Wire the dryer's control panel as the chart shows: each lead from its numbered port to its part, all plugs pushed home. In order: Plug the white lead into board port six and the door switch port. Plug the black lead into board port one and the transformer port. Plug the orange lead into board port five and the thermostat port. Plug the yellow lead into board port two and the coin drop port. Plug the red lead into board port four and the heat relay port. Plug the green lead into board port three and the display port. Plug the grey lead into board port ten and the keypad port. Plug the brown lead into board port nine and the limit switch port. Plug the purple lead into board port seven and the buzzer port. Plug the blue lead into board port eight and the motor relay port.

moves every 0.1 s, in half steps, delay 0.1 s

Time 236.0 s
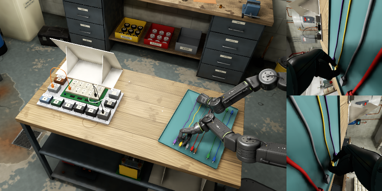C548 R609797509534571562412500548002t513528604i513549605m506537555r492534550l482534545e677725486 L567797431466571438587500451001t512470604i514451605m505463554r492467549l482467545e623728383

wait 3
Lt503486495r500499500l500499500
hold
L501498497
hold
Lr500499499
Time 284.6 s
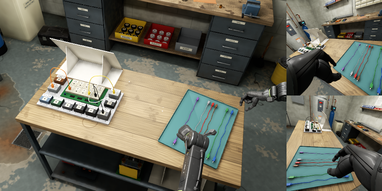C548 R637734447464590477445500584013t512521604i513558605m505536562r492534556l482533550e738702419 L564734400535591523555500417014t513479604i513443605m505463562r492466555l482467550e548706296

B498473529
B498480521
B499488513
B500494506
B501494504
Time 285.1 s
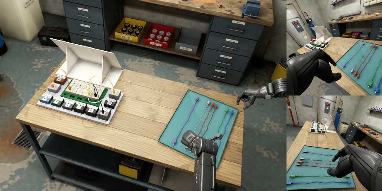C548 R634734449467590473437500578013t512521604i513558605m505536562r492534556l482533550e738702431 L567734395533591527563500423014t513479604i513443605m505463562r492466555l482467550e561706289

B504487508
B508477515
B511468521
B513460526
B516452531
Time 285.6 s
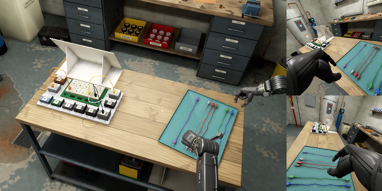C548 R632734453468591472434500575013t512521604i513558605m505536562r492534556l482533550e738702441 L568734397532590528567500425014t513479604i513443605m505463562r492466555l482467550e568706292

B519446535
B520442538
B521439540
B522437542
L503498500 B523436542
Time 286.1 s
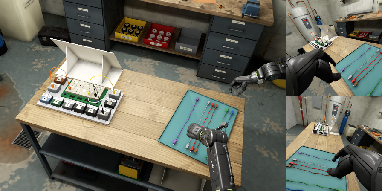C548 R629734472472591468424500565013t512521604i513558605m505536562r492534556l482533550e735702474 L573734407528591532576500435014t513479604i513443605m505463562r492466555l482467550e587706303

B522437541
B521440539
B519445536
B517450533
B515457528
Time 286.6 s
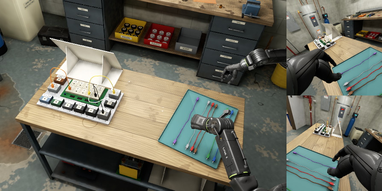C548 R623734493477590464415500553013t512521604i513558605m505536562r492534556l482533550e727702510 L577734420522591536585500447014t513479604i513443605m505463562r492466555l482467550e606706318

B512464523
B509473518
B505482512
B502492505
hold
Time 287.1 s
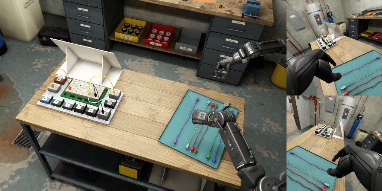C548 R618734503480590462411500546013t512521604i513558605m505536562r492534556l482533550e721702528 L578734426519591537589500454014t513479604i513443605m505463562r492466555l482467550e616706327

hold
hold
hold
hold
hold
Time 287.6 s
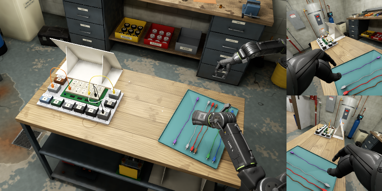C548 R618734502480591462411500546013t512521604i513558605m505536562r492534556l482533550e721702528 L578734425519591538589500455014t513479604i513443605m505463562r492466555l482467550e616706327

hold
hold
hold
hold
hold
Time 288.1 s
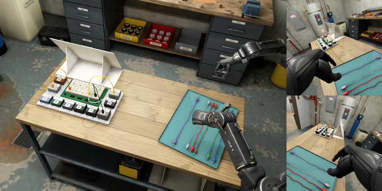C548 R618734502480591462411500546013t512521604i513558605m505536562r492534556l482533550e721702528 L578734426519591538589500455014t513479604i513443605m505463562r492466555l482467550e616706327

R502496499 L502496499
R502484499e497486499 L502484499e499486503
R502466499e497468499 L502466499e499470503
R504448498e497448499 L504448498e499448503
R504438498e497438499 L504438498e499438503
R504434498e497436499 L504434498e499436503
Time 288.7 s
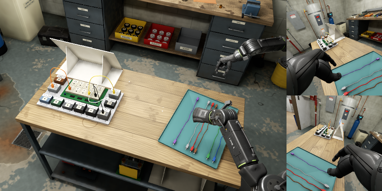C548 R618729502480591462411500546013t512521604i513558605m505536562r492534556l482533550e721698528 L578729426519591538589500455014t513479604i513443605m505463562r492466555l482467550e616702327

R502442499e496444500 L502442499e497442504
R502458499e496460500 L502458499e499460503
L502478499
hold
hold
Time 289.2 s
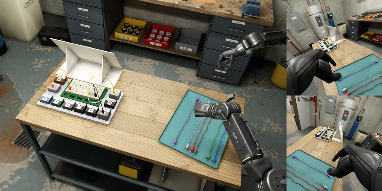C548 R618720502480591462411500546013t512521604i513558605m505536562r492534556l482533550e721688528 L578720426519591538589500455014t513479604i513443605m505463562r492466555l482467550e616692327

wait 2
R504504498502500499500t501504500i500496500 L502504499498500501500t500496500i500504500
R504512498505500497500 L502512499495500503500t501493499i501507498l500500499
R504528498512500494500t501501500i499500500 L503528501488500506500t500499500i500502500
R505542497520500490500t500507498i500494498r500500499l500500499 L504544503480500510500t500498500i500503500
R507562496527500486500t500501500i500498500r500499500l500499500 L506564504474500515500t501489497i502512497m500500498r500500499l500500499
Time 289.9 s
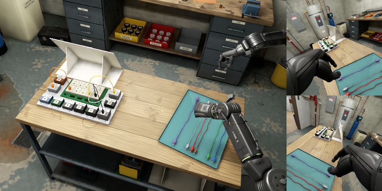C548 R618722502482592465411500546008t513525604i513555605m505536562r492534556l482533550e720688528 L578722426518592535589500455007t513475604i513448604m505463562r492466555l482467550e616692328

R508580494534500483500t500506499i501494499l500500499 L509580504467500519500t499500500i500501500m500500501r500500501l500500501
R510590493539500480500t501512496i502488496m500500498r500500498l500500498 L513590503464502521500t499502501i499496501m500500501r500500501l500500501
R509596491541500479500t500497501i500502501m500500501r500501500l500501500e453514488 L512594501459502521500
R510598493541502479500i499506502m500500501r500500501l500500501 L511598499459502521500e485520550
R510600493541502479500 L511602499459500521500e486522557
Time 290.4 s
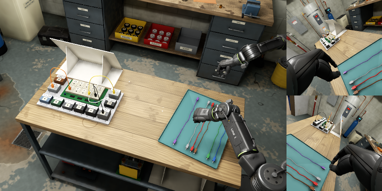C548 R620737502493599486411500546000t513533602i514546603m505536561r492534554l482533549e714691527 L579738426507599514589500454006t512474604i513448605m505463563r492466556l482467550e614695334

R512600496541500479500 L511602499460500523500e488524560
R512600496541500479500 L512602501460500523500
R511600499543500478500 L511602503458502524500e490530573
R508598498543500478500e433534465 L511600503459502521500e490518582
R507598496541500479500e424522458 L510598502460502523500e492506590
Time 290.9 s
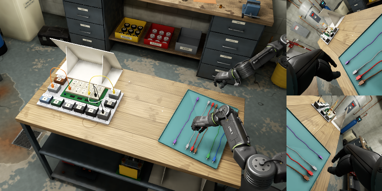C548 R622758502508599513412501547007t513525605i513553605m505536563r492534556l482533550e704696523 L580759425493599486589500454007t512475604i513447605m505463563r492466556l482467550e611701345

R507596496541500479500e415510449 L506596499460502523500e494500598
R504594495542500481500e408504439 L506594499458502524500e499500608
R502590495544500480500e408516430 L504588500458500524500e507506614
R500582496543500478500e416532424 L504580500460500523500e515520612
R499578494541500479500e422538419 L505574502460500523500e523536601
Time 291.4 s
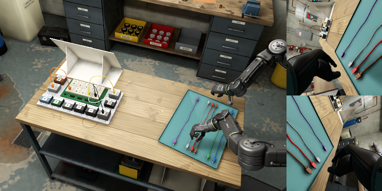C548 R623777503522589540412500547007t513525605i513553605m505536563r492534556l482533550e688699513 L581778425478589460588500453007t512475604i513447605m505463563r492466556l482467550e610702364

R501566493536500482500e429534419 L505564502464502518500e526538590
R503554492530500484500e438526424 L505554502470502516500e528534580
R502536495524500490500e455518440 L505536502477502512500e523522562
R500524496517500494500e470514455 L505524502485500510500e519516546
R501514497
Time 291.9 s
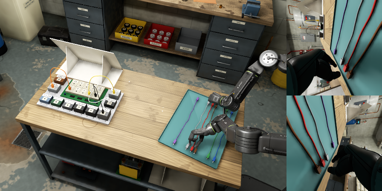C548 R623790502532574560412500547007t513525605i513553605m505536563r492534556l482533550e675705499 L581790424468574440588500452007t512475604i513447605m505463563r492466556l482467550e615707381

L503504501
hold
hold
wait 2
R502500499 L504500498
R501504497 L504504498
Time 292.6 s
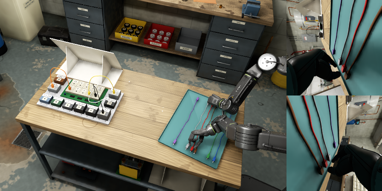C548 R623792502533571562412500547007t513525605i513553605m505536563r492534556l482533550e673706495 L581792425466571438588500452007t512475604i513447605m505463563r492466556l482467550e616708384

R501506497 L504508498499500498500
R500508496 L504510498
R500510496 L504512498
R499514494 L504512498500502500500
R500514496 L504512498
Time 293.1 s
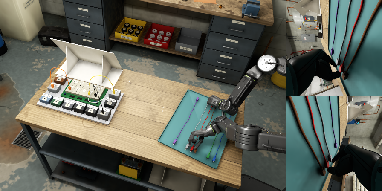C548 R623794502533571562412500547007t513525605i513553605m505536563r492534556l482533550e672707495 L581794424467571438588499452007t512475604i513447605m505463563r492466556l482467550e617709385

R500514496 L502512499
R501514497 L502512499
R502498499 L502498499t502500500
Lt504501500
Lt506501501
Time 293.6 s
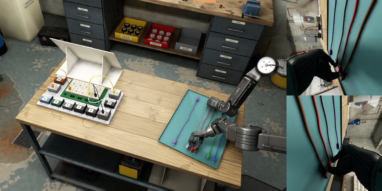C548 R623796501533571562412500547007t513525605i513553605m505536563r492534556l482533550e672710493 L581795425466571438588500452007t509474604i513447605m505463563r492466556l482467550e617711385

L501496497
hold
Lt505501500
hold
R502500499 L503500496
R502504499499500498500 L507500496
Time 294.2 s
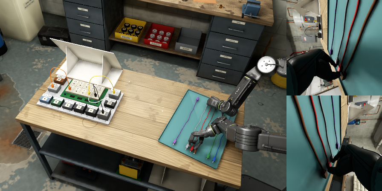C548 R623795501533571562412500547007t513525605i513553605m505536563r492534556l482533550e672709494 L581795424466571438587500452007t512475604i513447605m505463563r492466556l482467550e617710385

R502508499 L509500495
R502508499 L511500495
L509500495t504502501
L507500496
hold
